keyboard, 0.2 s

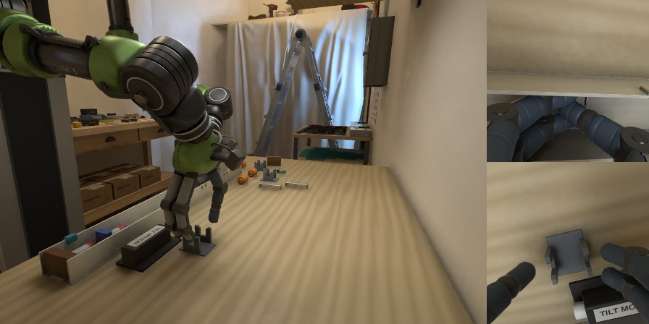R -71 198 423, -2 100 -3, -52 -3 -85, 56, tips 0 -37 145, 12 36 147, -12 36 146. L -102 230 723, -3 99 -11, -37 -11 -92, 0, tips 0 1 142, 12 -1 144, -12 1 144. Base. Camera 246, 0 22 97, 100 0 0

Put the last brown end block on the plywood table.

R> r10 z3 thumb 0 0 1
